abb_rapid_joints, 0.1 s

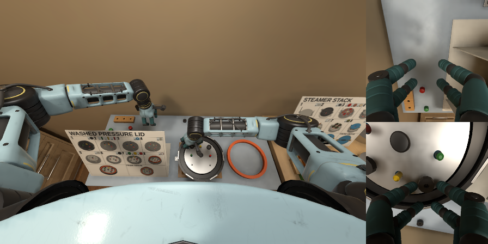R joints 55 28 -96 107 49 -77 -22, 351 -43 93, 8 3 -100, -30 95 1, 29, tips 18 -22 130, 19 23 131, -19 14 128, -19 -14 128. L joints 81 42 -107 98 79 -69 58, 460 171 156, 0 0 -100, -100 3 0, 34, tips 18 25 131, 19 -25 131, -19 -25 131, -19 25 131. Torso joints 907. Base. Head 0 60. Camera 121 1 729, 49 0 -87, 0 -100 0
T_ROB_R: MoveAbsJ [55.4,28.3,-96.0,107.3,49.2,-76.9,-22.4], vmax, fine, tool0;
T_ROB_R: g_MoveTo 28.8;
T_ROB_R: Set_thumb [18.0,-22.4,130.4];
T_ROB_R: Set_index [18.6,22.6,130.7];
T_ROB_R: Set_middle [-18.6,14.1,127.7];
T_ROB_R: Set_ring [-18.6,-13.8,127.9];
T_ROB_L: MoveAbsJ [81.1,41.6,-106.6,98.1,79.3,-68.9,57.8], vmax, fine, tool0;
T_ROB_L: g_MoveTo 34.1;
T_ROB_L: Set_thumb [18.3,25.3,130.9];
T_ROB_L: Set_index [18.6,-25.0,131.2];
T_ROB_L: Set_middle [-18.6,-24.5,130.8];
T_ROB_L: Set_ring [-18.6,24.7,130.9];
Set_torso [906.7];
Set_base [0.0,0.0,0.0];
Set_head [0.0,60.3];

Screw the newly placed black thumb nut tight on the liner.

T_ROB_R: MoveAbsJ [60.8,27.6,-101.4,107.0,54.5,-71.4,-57.3], vmax, fine, tool0;
T_ROB_R: g_MoveTo 30.3;
T_ROB_R: Set_thumb [18.0,-23.4,131.3];
T_ROB_R: Set_index [18.6,22.8,130.7];
T_ROB_R: Set_middle [-18.6,22.1,130.7];
T_ROB_R: Set_ring [-18.6,-21.6,130.0];
T_ROB_L: MoveAbsJ [81.1,41.7,-106.6,98.1,79.3,-68.9,57.8], vmax, fine, tool0;
T_ROB_L: g_MoveTo 33.9;
T_ROB_L: Set_thumb [18.3,26.0,131.0];
T_ROB_L: Set_index [18.6,-24.9,131.3];
T_ROB_L: Set_middle [-18.6,-24.2,131.2];
T_ROB_L: Set_ring [-18.6,24.5,131.0];
Set_base [0.1,0.0,0.0];
